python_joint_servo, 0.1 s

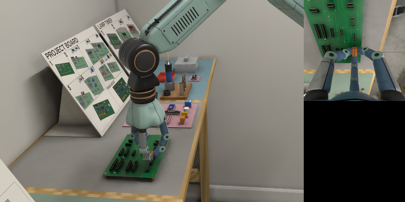R joints -24 36 79 -8 58 -114, 514 216 896, -1 -7 -100, -79 61 -3, 10, tips 0 -13 147, 13 7 147, -9 6 145. Torso joints 230. Camera 397 1049 1354, 11 -93 -36, -99 -9 -8
arm.servo_j([-0.413, 0.631, 1.385, -0.146, 1.012, -1.997])
arm.gripper.move(0.010)
arm.move_thumb(0.000, -0.013, 0.147)
arm.move_index(0.013, 0.007, 0.147)
arm.move_middle(-0.009, 0.006, 0.145)
torso.move(0.230)

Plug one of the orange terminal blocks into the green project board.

arm.servo_j([-0.418, 0.631, 1.394, -0.162, 0.999, -1.973])
arm.gripper.move(0.000)
arm.move_thumb(0.001, -0.001, 0.141)
arm.move_index(0.000, -0.005, 0.138)
arm.move_middle(-0.001, 0.000, 0.141)
